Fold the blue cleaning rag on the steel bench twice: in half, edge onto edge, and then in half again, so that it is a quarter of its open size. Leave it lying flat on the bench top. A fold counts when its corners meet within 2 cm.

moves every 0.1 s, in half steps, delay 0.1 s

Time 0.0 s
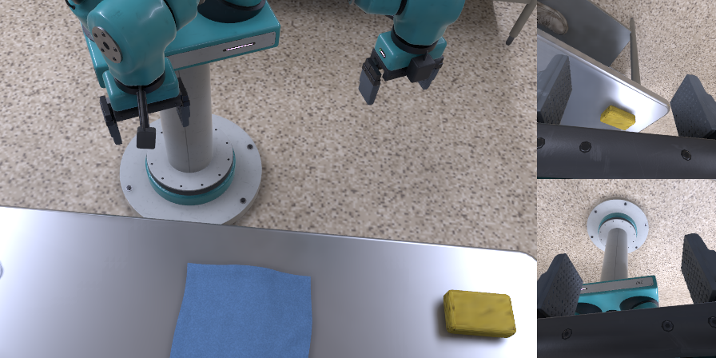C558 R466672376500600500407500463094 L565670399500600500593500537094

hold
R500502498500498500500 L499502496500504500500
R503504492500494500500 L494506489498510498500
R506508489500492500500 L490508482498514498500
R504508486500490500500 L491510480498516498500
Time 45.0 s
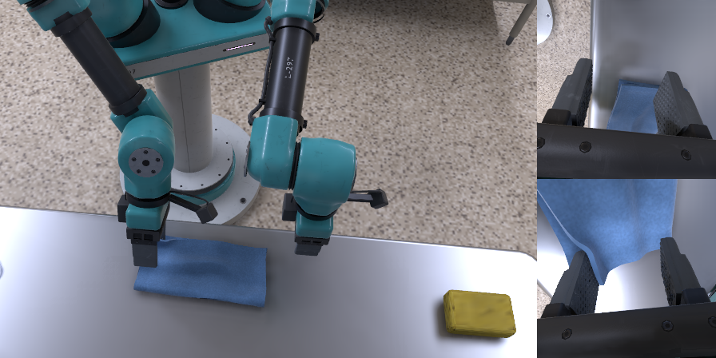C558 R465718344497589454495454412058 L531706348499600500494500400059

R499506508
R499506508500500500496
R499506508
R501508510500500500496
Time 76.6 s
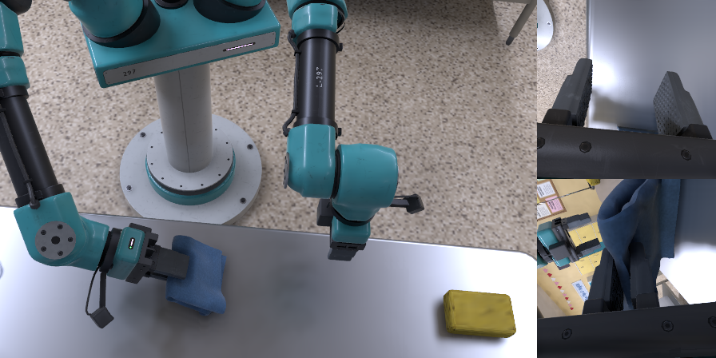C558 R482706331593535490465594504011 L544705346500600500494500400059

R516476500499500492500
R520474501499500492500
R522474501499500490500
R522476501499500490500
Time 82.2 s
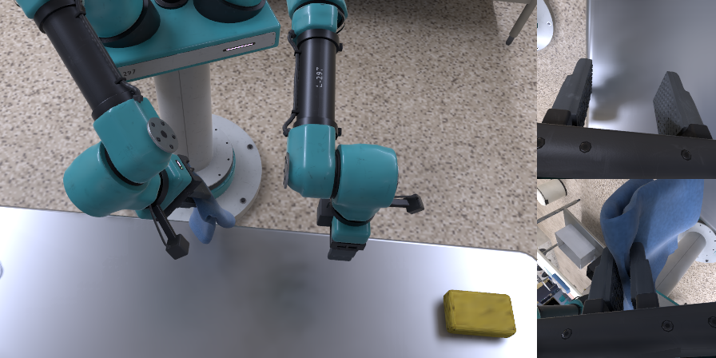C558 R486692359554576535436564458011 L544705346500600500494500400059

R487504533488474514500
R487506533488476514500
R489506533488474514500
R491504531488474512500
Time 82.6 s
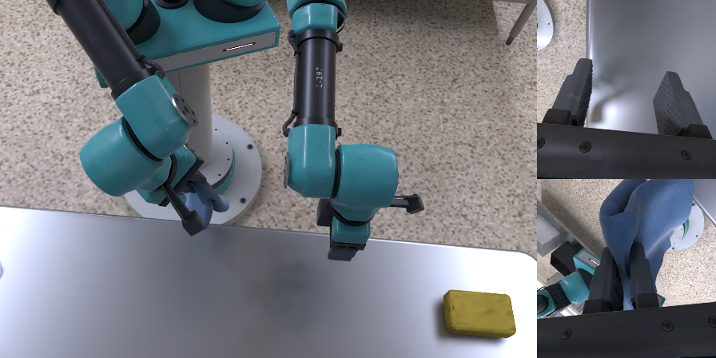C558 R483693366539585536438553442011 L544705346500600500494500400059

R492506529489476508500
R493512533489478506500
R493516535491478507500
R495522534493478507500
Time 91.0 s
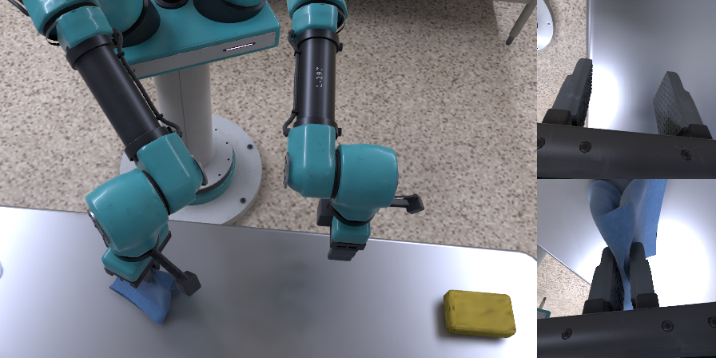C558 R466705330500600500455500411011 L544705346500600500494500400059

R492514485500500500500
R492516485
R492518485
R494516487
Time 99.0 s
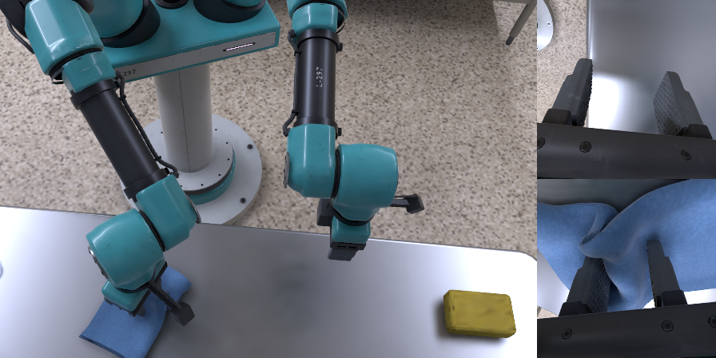C558 R463723325500600500455500411038 L544705346500600500494500400059

hold
R500506500
R500506500500500502509
hold
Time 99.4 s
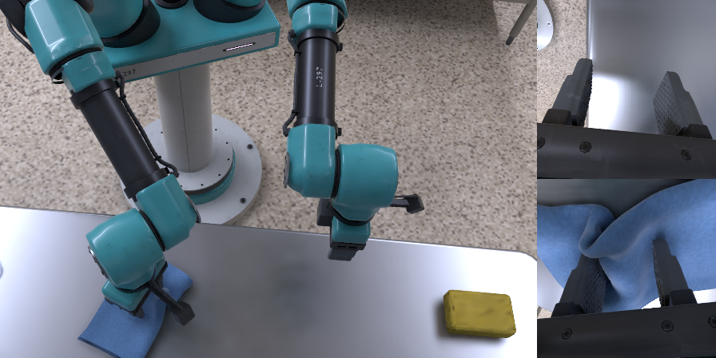C558 R463723325500600500455500411051 L544705346500600500494500400059

R500506502500500500509
hold
hold
R500506500
R500506500500498502509
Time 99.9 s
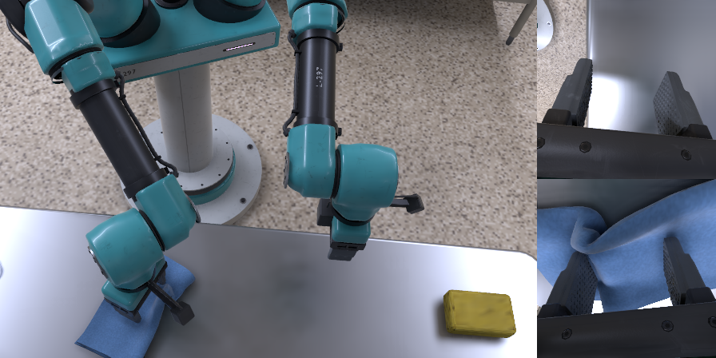C558 R463723325500600500455500411064 L544705346500600500494500400059

hold
R500506502500500500500
hold
hold
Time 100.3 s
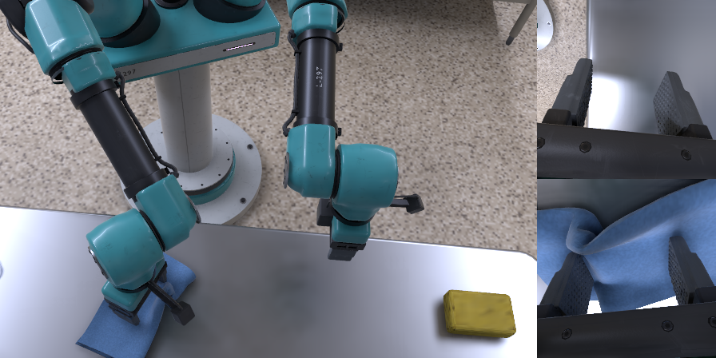C558 R463723325500600500455500410072 L544705346500600500494500400059

hold
R500500500
R500492500
R500482500
R500472502
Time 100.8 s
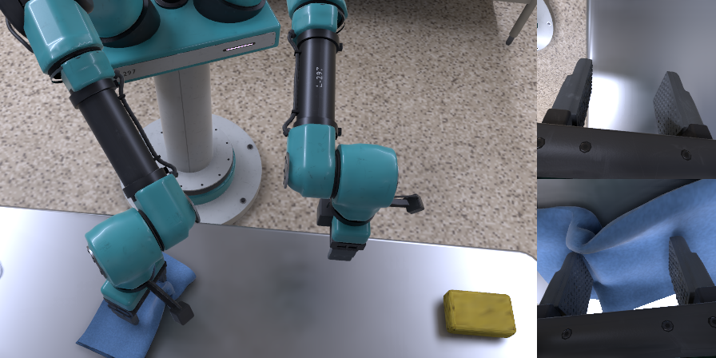C558 R463722325500600500455500411073 L544705346500600500494500400059

R495466503
R489462505
R485462508
R482464510
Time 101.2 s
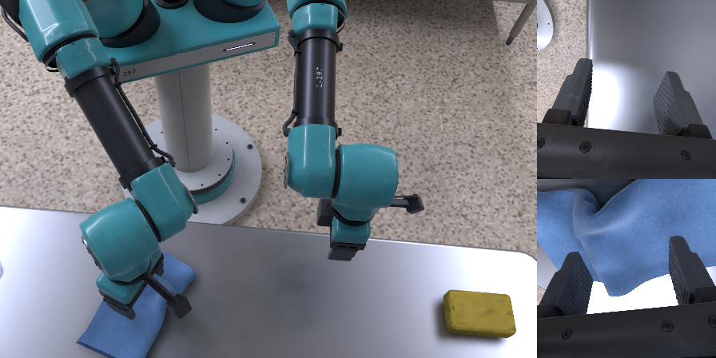C558 R462715325500600500455500411073 L544705346500600500494500400059

R480466509
R480468509
R480474509
R485478508
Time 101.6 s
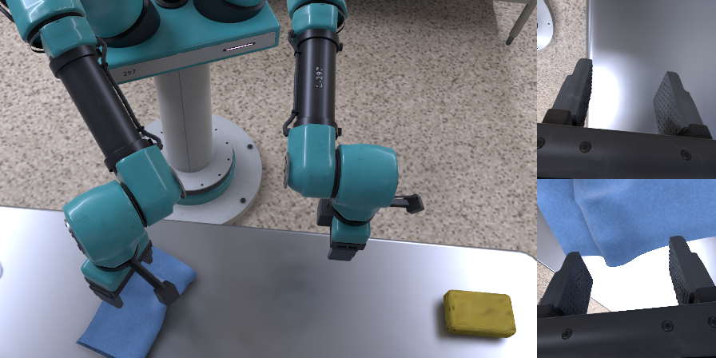C558 R458708328500600500455500411073 L544705346499600500494500400059

R491488505
hold
hold
hold
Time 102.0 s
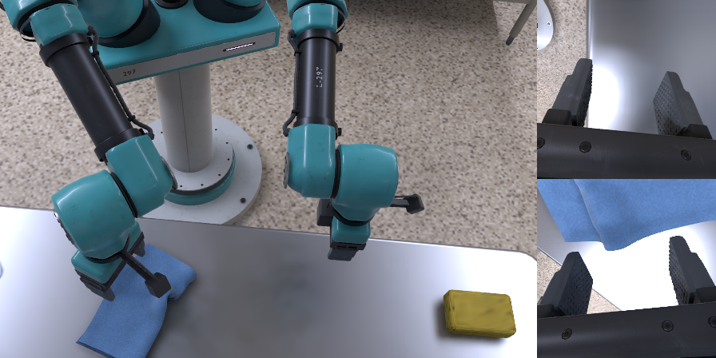C558 R456705329500600500455500411073 L544705346500600500494500400059

R510506497500500500496
R521512495
R527520494500500500496
R529524496
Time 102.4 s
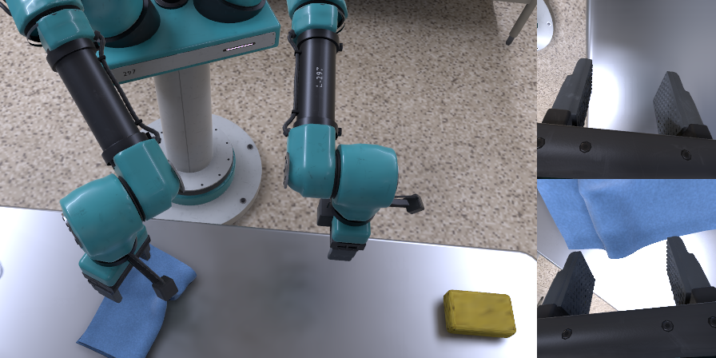C558 R459706328500600500455500410065 L544705346500600500494500400059

R531530496
R529530496
R523532497
R516532498
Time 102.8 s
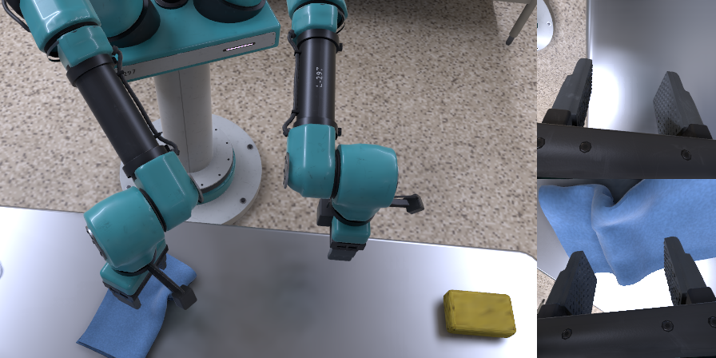C558 R465713327500600500455500411065 L544705346500600500494500400059

R508532499500500500503
R502530500
R500526500
R500524500500500500496
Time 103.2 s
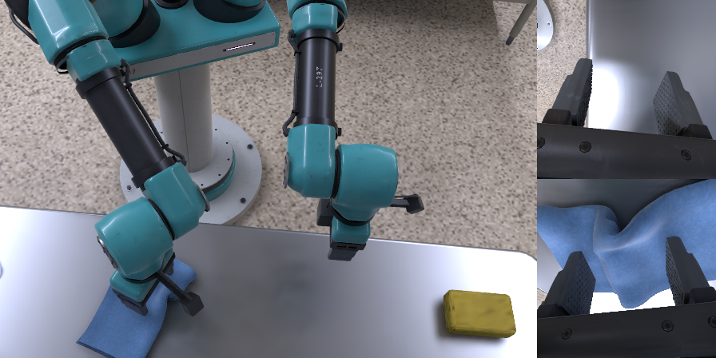C558 R466720327500600500455500411068 L544705346500600500494500400059

R500520500
R500516500500500500506
R502510502
R502504502500500500510
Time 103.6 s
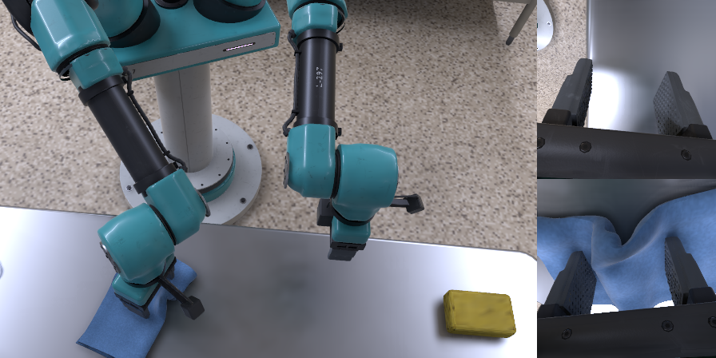C558 R467723327500600500455500411069 L544705346500600500494500400059

R501504504
R501504504500500500506
R503504505
R502504502500500500506
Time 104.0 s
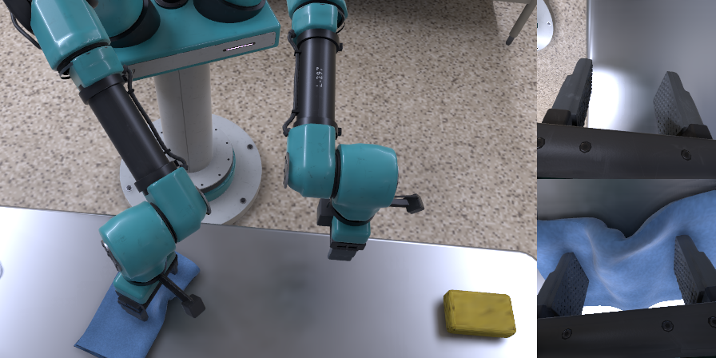C558 R467723328500600500455500411082 L544705346500600500494500400059

R502504502
R502504502500500500506
R501504504
R501504504
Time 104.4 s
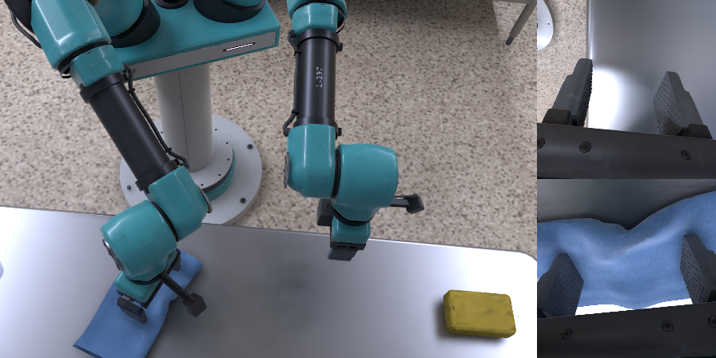C558 R467723328500600500455500411093 L544705346500600500494500400059

hold
hold
R500496502
R500486502
R498478502
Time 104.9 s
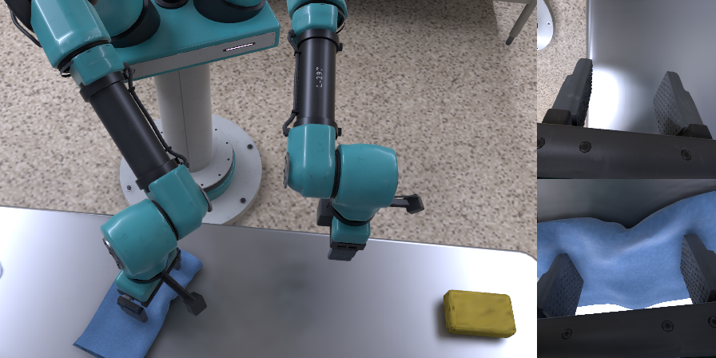C558 R467723329500600500455500411093 L544705346500600500494500400059

R493470503500500500496
R484464502
R476464499500500500496
R470466500
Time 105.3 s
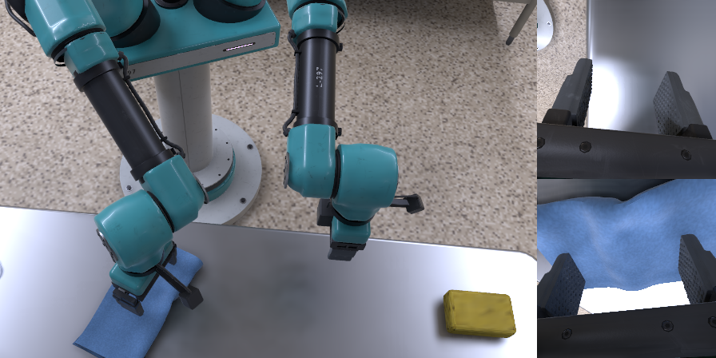C558 R466717329500600500455500411089 L544705346499600500494500400059

R464466499502500500496
R462470499
R462474499500500500496
R465478501
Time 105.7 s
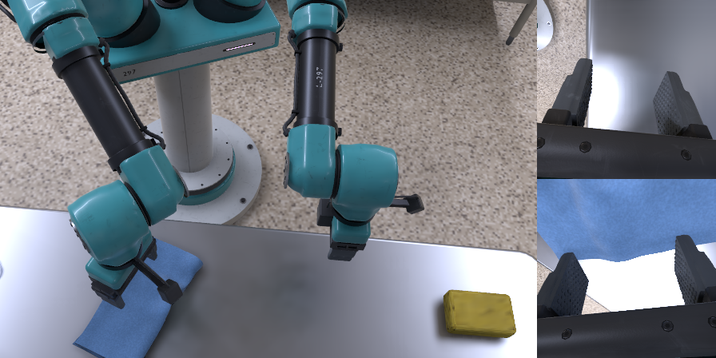C558 R458710329500600501455501411082 L544705346499600500494500400059

R469484502500500500496
R477488503
R483494504500500500496
R490496503
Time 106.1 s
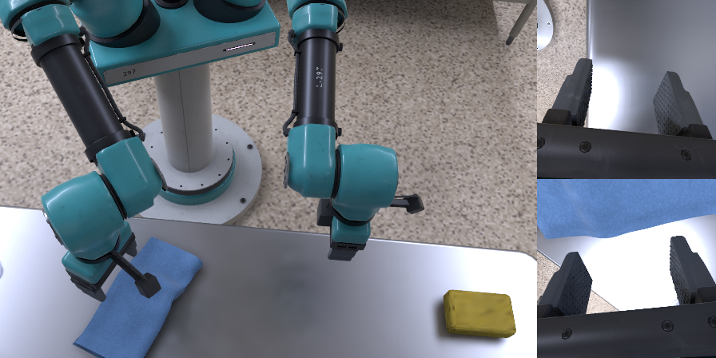C558 R452706329500600500455500411074 L544705346499600500494500400059

hold
R500500500
hold
R502502500
R502508498
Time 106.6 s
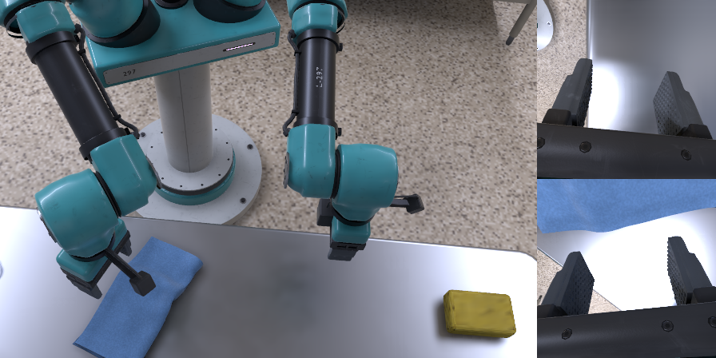C558 R450705330500600500455500411070 L544705346500600500494500400059

R505516497
R509524491
R516530490
R516534490
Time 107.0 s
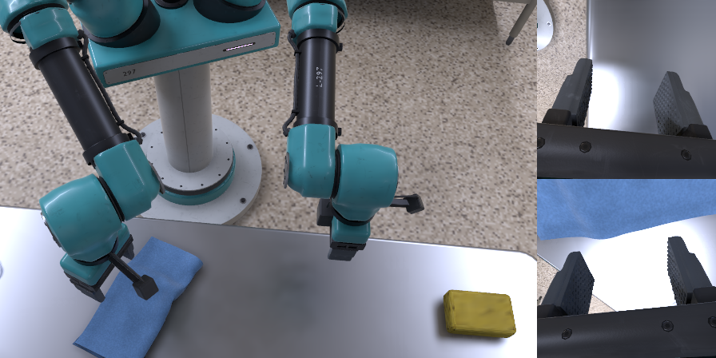C558 R452708329500600500455500411070 L544705346500600500494500400059

R514534490
R511536492
R509536495
R504530499
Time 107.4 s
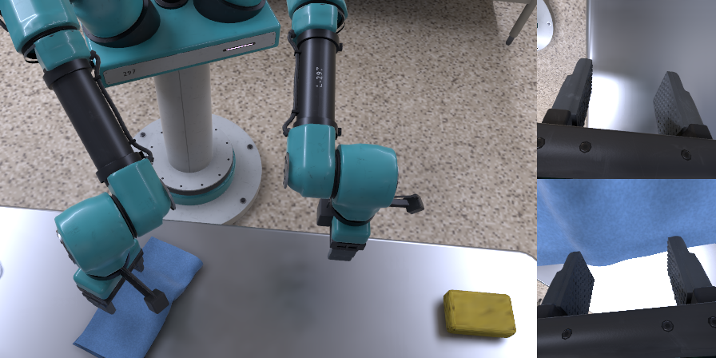C558 R455716327500600500455500411070 L544705346500600500494500400059

R502528500
R500520500
R500516502
R500510502
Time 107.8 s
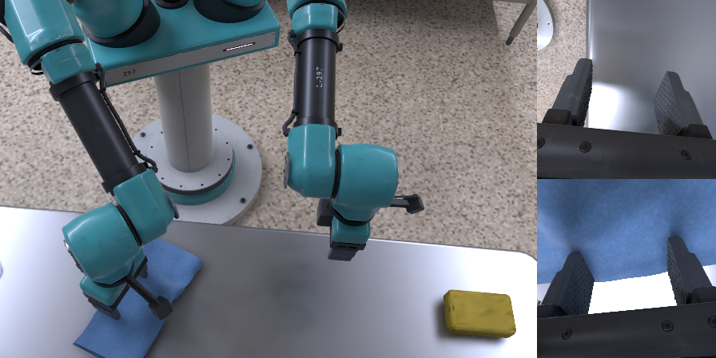C558 R455722326500600500455500411070 L544705346500600500494500400059

R500508500
hold
hold
hold
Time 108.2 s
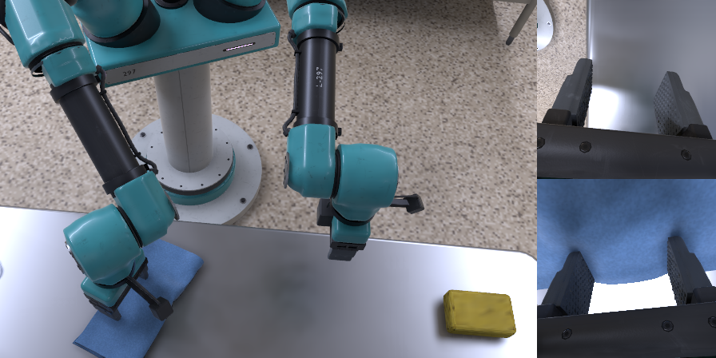C558 R455723326500600500455500411070 L544705346500600500494500400059

R500504500500500500497
hold
R500504500500500500497
hold
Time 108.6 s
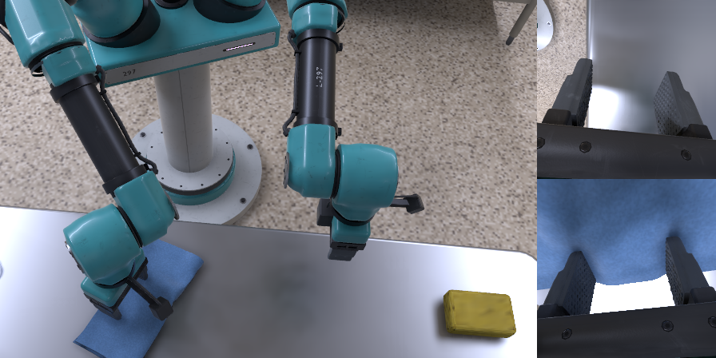C558 R455723326500600500455500411064 L544705346500600500494500400059

R500504500500500500497
hold
R500504500500500500497
hold
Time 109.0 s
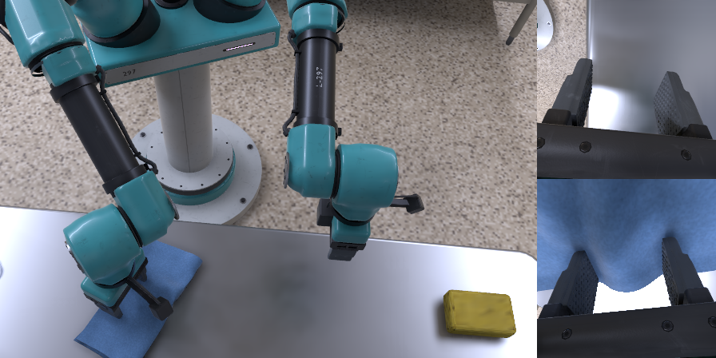C558 R455723326500600500455500411059 L544705346500600500494500400059

R500504500502500500497
hold
R500504500500500500497
hold
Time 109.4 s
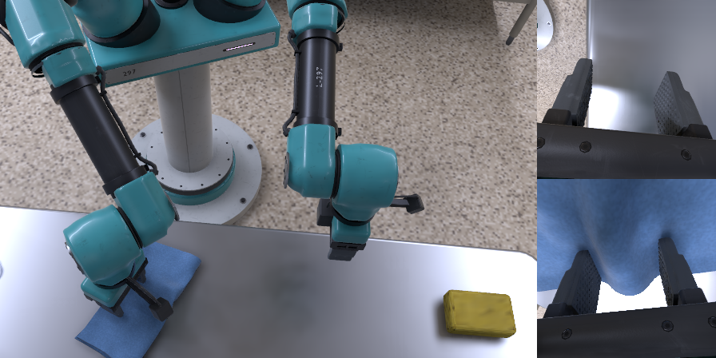C558 R455723326500600500455500411053 L544705346500600500494500400059

R500504500500500500497
hold
R500504500500500500497
hold
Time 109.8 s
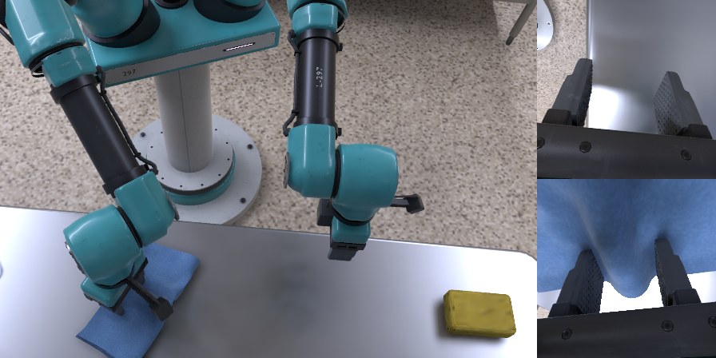C558 R455723326500600500455500411047 L544705346500600500494500400059

R500504500500500500497
hold
R500504502500500500497
hold
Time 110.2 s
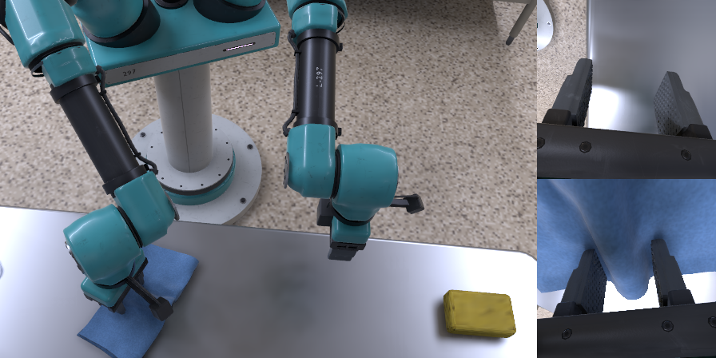C558 R455723326500600500455500410042 L544705346500600500494500400059

R500504500500500500497
hold
R500504500502500500497
hold
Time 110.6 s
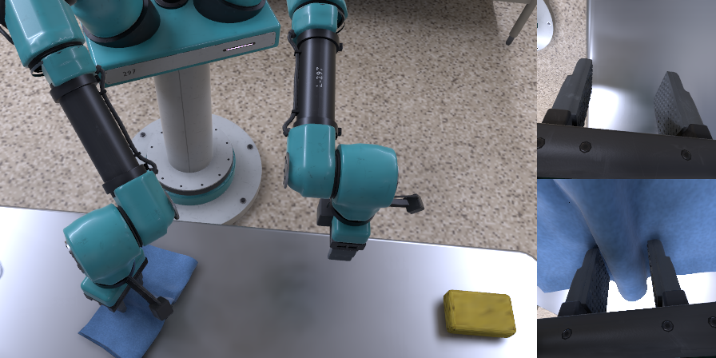C558 R455723326500600500455500410036 L544705346500600500494500400059

R500504500500500500497
hold
hold
R500504500500500500497
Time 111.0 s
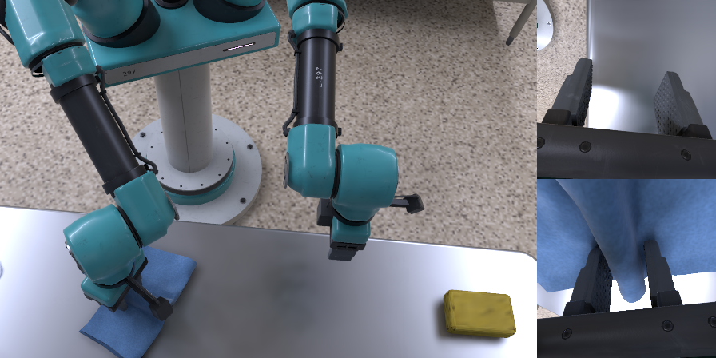C558 R455723326500600500455500410033 L544705346500600500494500400059

hold
R500504500500500500497
hold
R500504500500500500497
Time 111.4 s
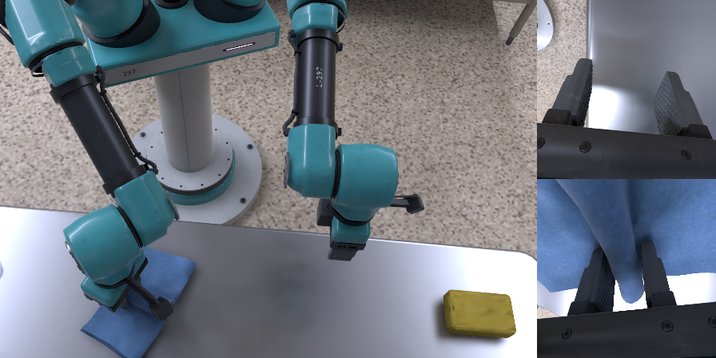C558 R455723326500600500455500410028 L544705346500600500494500400059

hold
R500504500500500500497
hold
R500504502502500500497
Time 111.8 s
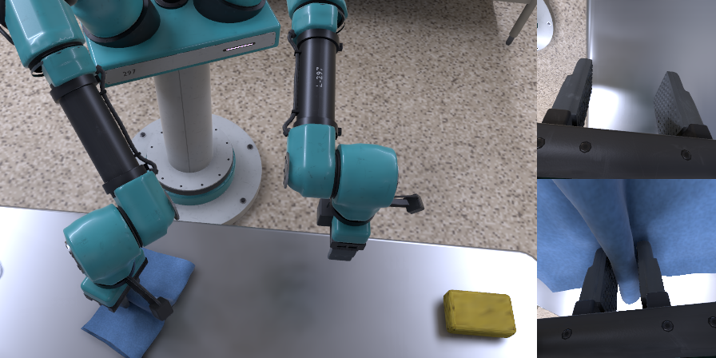C558 R455723326500600500455500410022 L544705346500600500494500400059

hold
R500504500500500500497
hold
R500504500500500500497
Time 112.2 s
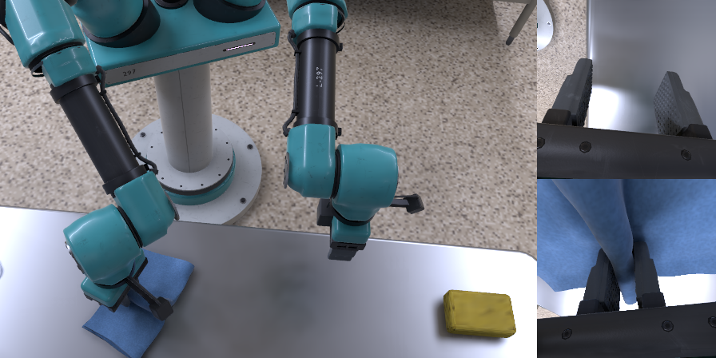C558 R455723326500600500456500410017 L544705346500600500494500400059

hold
R500504500500500500497
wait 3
R500494500
R500486500
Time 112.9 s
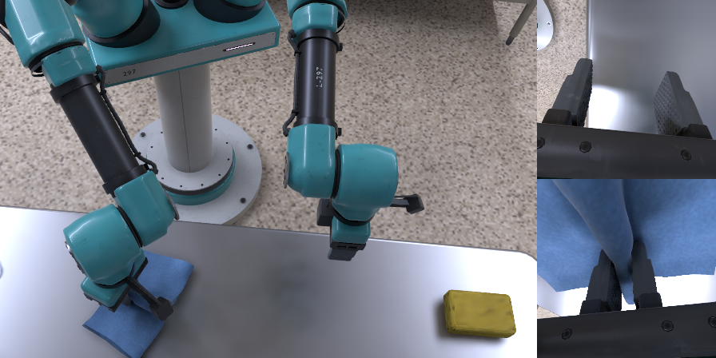C558 R455723326500600500456500410014 L544705346500600500494500400059

R500478500500500500497
R500472500
R500468500
R502470500
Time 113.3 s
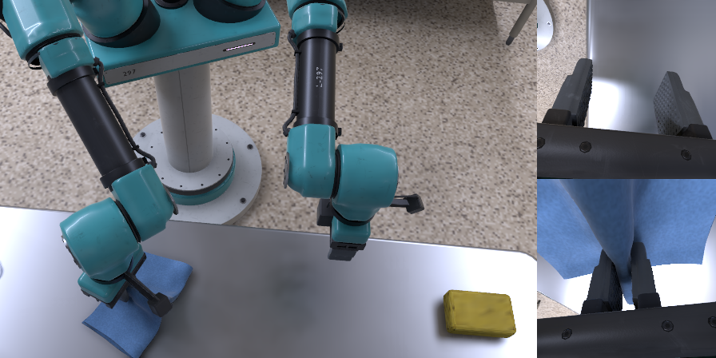C558 R455718326500600500455500410013 L544705346500600500494500400059

R502468502
R500468502
R500464502
R501462504
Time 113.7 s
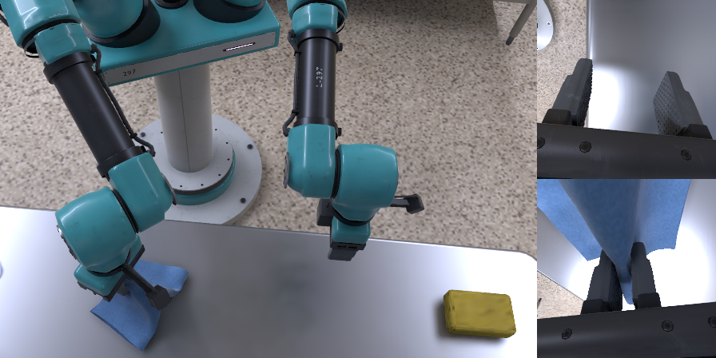C558 R455711327500600500456500410013 L544705346500600500494500400059

R505456507
R506456511
R508458515
R509464520
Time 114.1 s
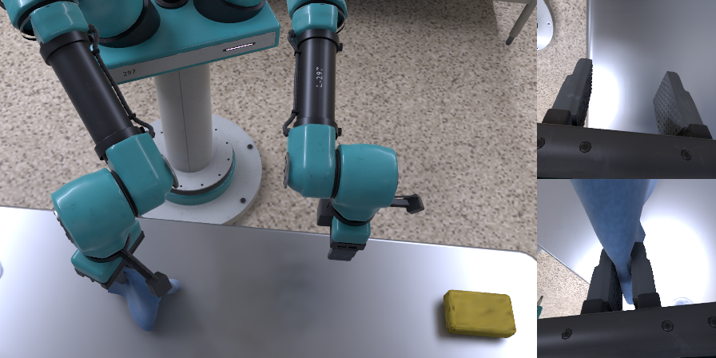C558 R456702329500600500455500410013 L544705346500600500494500400059

R509472523502500500500
R508476527
R509480534502500498500
R510482540504500499500
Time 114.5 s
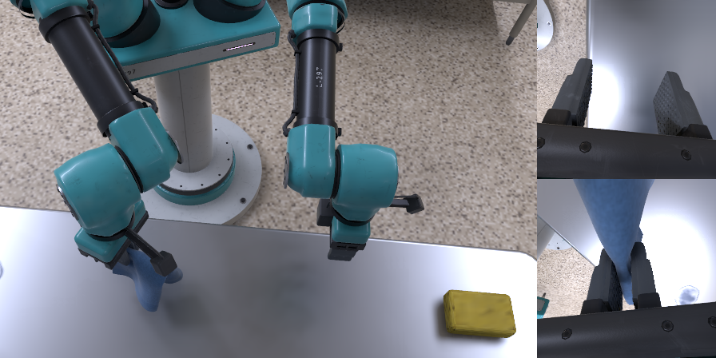C558 R458696334500600501456501410013 L544705346499600500494500400059

R511484546507500497500
R513486548507500497500
R513488550507500497500
R515492553507500497500
